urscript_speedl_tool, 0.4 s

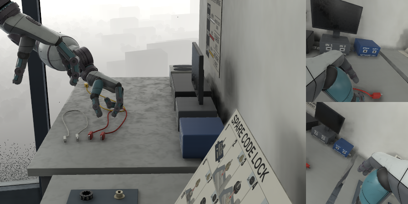R -276 285 1094, 0 100 0, 100 0 3, 119, tips 21 -14 152, 30 130 154, 6 130 155. L -159 493 1422, 0 71 -70, -100 0 0, 16, tips 22 -32 153, 23 -81 155, 8 -55 93. Base. Camera 556, 0 31 95, 100 1 0

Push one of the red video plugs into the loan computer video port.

speedl(in_tool([0.000, 0.000, 0.000, 0.00, 0.00, 0.00]), a=5) # right
rq_move(0) # right
set_thumb([0.000, 0.000, 0.000]) # right
set_index([0.000, 0.000, 0.000]) # right
set_middle([0.000, 0.000, 0.000]) # right
speedl(in_tool([0.002, 0.000, 0.004, 0.00, 0.00, 0.00]), a=5) # left
rq_move(234) # left
set_thumb([0.000, -0.006, 0.000]) # left
set_index([-0.002, 0.002, -0.001]) # left
set_middle([0.000, 0.001, -0.001]) # left
set_base([0.000, 0.000, 0.000])
